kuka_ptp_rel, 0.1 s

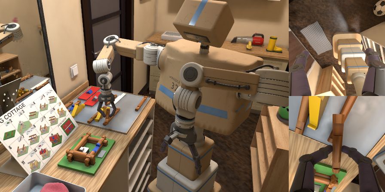R joints 91 91 -110 130 -74 -12 -10, 201 -458 80, 0 0 -100, -73 68 0, 16, tips 0 -16 145, 0 16 146. L joints 119 19 -101 101 -84 25 -99, 375 163 273, 0 0 -100, 0 -100 0, 126, tips 0 75 146, 0 -74 147. Torso joints 520. Base. Camera 908 480 841, -65 -60 -48, -69 72 3

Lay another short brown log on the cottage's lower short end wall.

R: PTP_REL {A1 0.13, A2 -3.34, A3 0.89, A4 -3.20, A5 -0.54, A6 1.30, A7 -5.76}
R: GRIP(1.3)
